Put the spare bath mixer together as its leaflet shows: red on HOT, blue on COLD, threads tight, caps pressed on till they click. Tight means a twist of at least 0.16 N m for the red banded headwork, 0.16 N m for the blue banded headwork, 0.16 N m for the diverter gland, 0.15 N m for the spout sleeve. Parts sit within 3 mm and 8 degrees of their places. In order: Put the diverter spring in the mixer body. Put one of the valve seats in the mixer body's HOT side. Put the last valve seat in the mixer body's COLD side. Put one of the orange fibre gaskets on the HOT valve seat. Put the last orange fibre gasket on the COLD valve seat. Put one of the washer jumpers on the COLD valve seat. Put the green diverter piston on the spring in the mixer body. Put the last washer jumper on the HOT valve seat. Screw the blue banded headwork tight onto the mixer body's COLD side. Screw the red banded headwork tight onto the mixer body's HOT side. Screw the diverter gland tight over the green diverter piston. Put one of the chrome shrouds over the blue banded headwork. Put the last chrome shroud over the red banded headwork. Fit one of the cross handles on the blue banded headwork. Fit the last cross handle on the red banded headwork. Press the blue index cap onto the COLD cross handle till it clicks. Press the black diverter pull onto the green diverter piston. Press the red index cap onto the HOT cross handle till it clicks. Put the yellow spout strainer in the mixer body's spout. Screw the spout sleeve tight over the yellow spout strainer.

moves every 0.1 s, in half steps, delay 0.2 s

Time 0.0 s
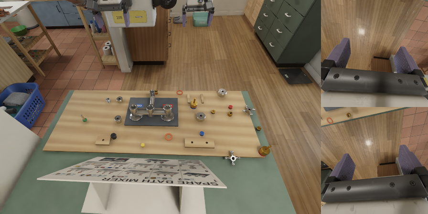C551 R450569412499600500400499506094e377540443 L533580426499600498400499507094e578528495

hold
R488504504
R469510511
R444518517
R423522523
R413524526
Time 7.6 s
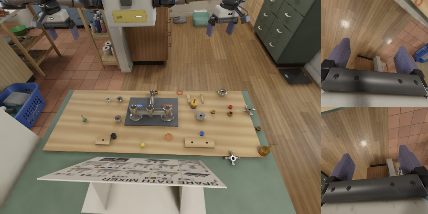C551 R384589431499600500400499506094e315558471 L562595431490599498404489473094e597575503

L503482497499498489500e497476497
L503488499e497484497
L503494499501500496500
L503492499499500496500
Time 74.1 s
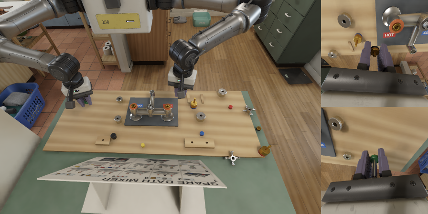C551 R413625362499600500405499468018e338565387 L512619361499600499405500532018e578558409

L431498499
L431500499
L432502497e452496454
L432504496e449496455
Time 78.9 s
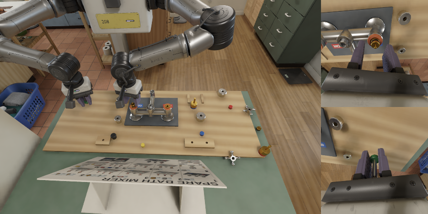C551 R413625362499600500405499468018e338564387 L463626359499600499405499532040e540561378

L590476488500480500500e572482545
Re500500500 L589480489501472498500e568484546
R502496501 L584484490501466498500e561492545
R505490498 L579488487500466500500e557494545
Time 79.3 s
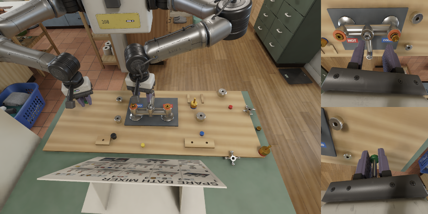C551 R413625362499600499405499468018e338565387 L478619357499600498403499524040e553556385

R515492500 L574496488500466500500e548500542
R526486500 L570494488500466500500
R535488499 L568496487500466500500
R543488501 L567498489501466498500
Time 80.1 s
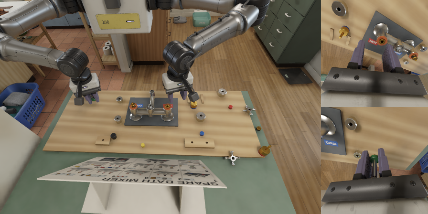C551 R424621362498600500405498468018e347563382 L511616353500600499404500473040e574556403

R565496501 L562502491498464499500
R562498502 L564502492499466497500
R564500503501500498500 L566506493501466498500
R567502500 L566506493500466500500
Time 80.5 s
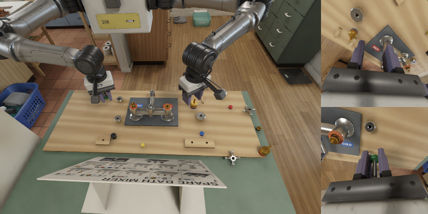C551 R438619362498600500405498468018e360562378 L526616351500600498414499449040e579557411

R568504498 L567506491500466500500
R565506499 L567508491500466500500
R563506500 L567508491500466500500
R563508500 L568508492498466499500
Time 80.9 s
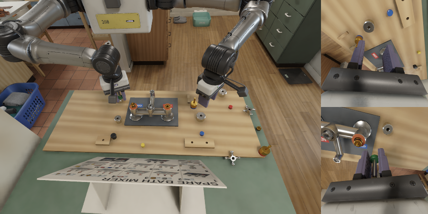C551 R453619362499600500405499468018e373564375 L540617350501600499430500429040e583558417

R565512499 L572510489498466499500e509498519
R565516499 L574516488500466500500
R558520501 L575518486501466498500
R548522500 L575522486501466498500
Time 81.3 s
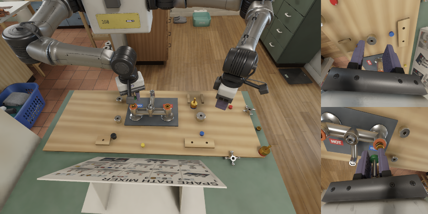C551 R467621362499600500405499468018e387566374 L555619348501600499451499413040e586559422

R535524499 L580526486500466500500
R527524498 L583532487500468500500
R518520499 L585540488498472499500
R506516500 L583546487498476499500
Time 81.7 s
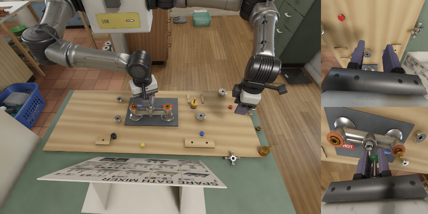C551 R477626362499600500405499468018e399569376 L572624346501600500475500403040e587561423

R500510500 L579554487500484500500
L573560487501492498500e484520472
R500500500e501496498 L558566490499498497500e481522468
L542564494
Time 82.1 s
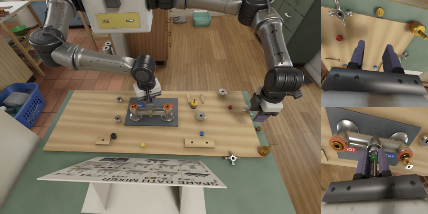C551 R480630362499600500405499468018e401571376 L590634343501600500492500400040e585565420

L524558499
L511548500
L503532499
hold
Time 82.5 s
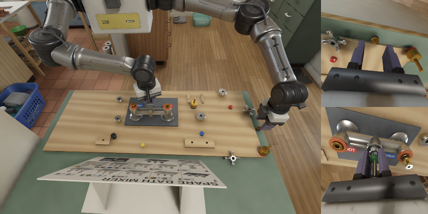C551 R480630362499600500405499468018e401570376 L600648342502600500494500400040e582571415

L501502498
L500500500
hold
L500504500
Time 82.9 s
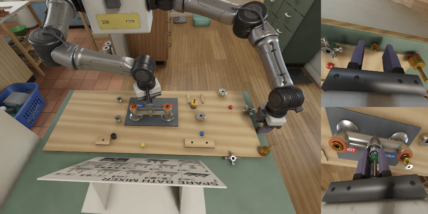C551 R480630362499600500405499468018e401570376 L601652342502600500493500400040e580573413

L500510500
L498510499
hold
hold
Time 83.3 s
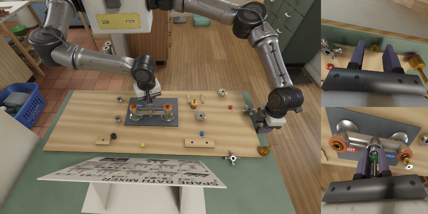C551 R480630362499600500405499468018e401570376 L601653342502600500493500400040e580573413

hold
L500500500
L500500500500500500495
R500502500 L502504501
R500506500 L504506500
R500506500 L503508499500500500495
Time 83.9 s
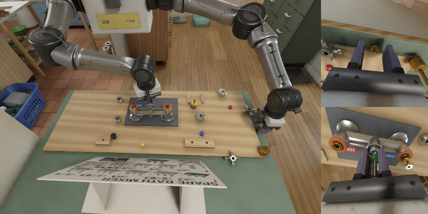C551 R480630362499600500405499468018e401570376 L600653342502600500493500400040e580574413

R502506501 L503508499
R502506501 L502508501
R500508500 L501506503
R500506500 L499504502
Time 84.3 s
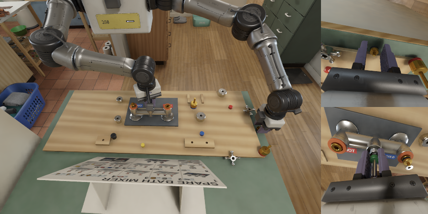C551 R480631362499600500405499468018e401571376 L601655342502600500493500400030e579575412

R500504500 L500504500
R500502500
hold
hold
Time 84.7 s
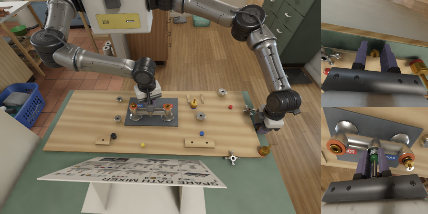C551 R480632362499600500405499468018e402572376 L601656342502600500493500400030e579575412

R500502500500500500522 L501500498500500500497
L499500497500500500496
L499500497500500500508
L500500500
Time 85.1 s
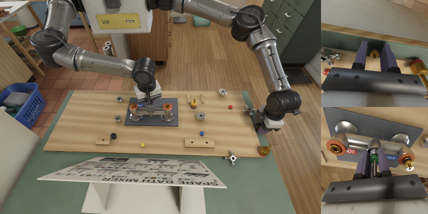C551 R480632362499600500405499468018e402572376 L601656342502600500493500400030e579575412

hold
R500500500 L500500500500500500497
R500492500
R500484500
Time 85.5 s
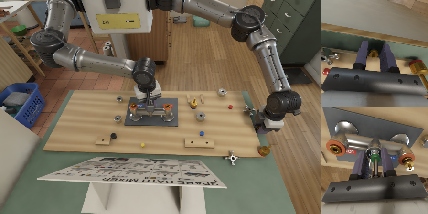C551 R480632362499600500405499468033e402572376 L601656342502600500493500400028e579576412

R502474501 L500500500500500500496
R501468503 L500500500500500500508
R502476501 L500500500500500500497
R500492500
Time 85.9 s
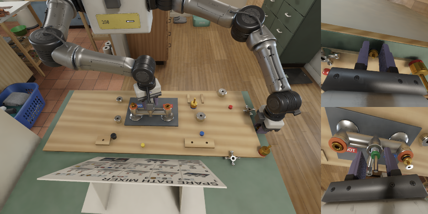C551 R480629362499600500405499468040e401570376 L601656342502600500493500400024e579576412

hold
L502500501500500500496
L500500500500500500508
hold
hold
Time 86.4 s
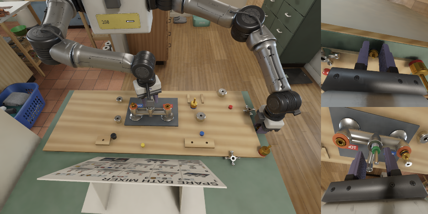C551 R480626362499600500405499468040e401568376 L601656342502600500493500400024e579576412

L500500500500500500497
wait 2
R500496500 L500500500500500500505
R500474500
R496452498 L500500500500500500505
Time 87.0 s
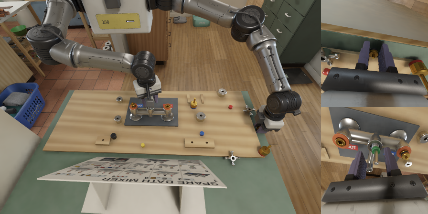C551 R480626362499600500405499468040e401568376 L601656342502600500493500400022e579576412

R475452503
R449462509
R429476514502502501500 L499500502
R421486517502504501500
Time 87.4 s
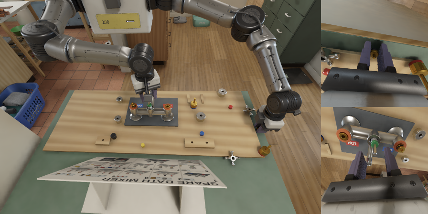C551 R478619362499600500405499468040e398564375 L601656341502600500493500400018e579576412

R419494518500506500500
R418496515500506500500
R415498517500506500500
R415498517502508501500
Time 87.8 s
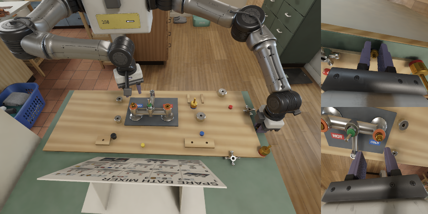C551 R462615366499600500404499470040e381561374 L601656342502600500493500400018e579576412

R416498515502508501500
R415500512502506501500
R417502513500504500500
R420502514499504502500
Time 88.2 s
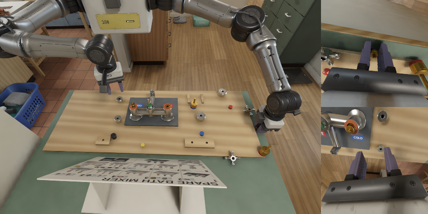C551 R444614369500600500403500476040e363560377 L601656342502600500493500400018e579576412

R429502514501504503500
R436504512502504501500e441494527
R448506511 Le499498497
R459504509
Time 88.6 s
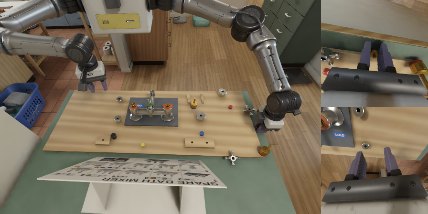C551 R426614372499600500402499479040e346560383 L601656342502600500493500400018e579576412

R474504504
R483508504
hold
hold
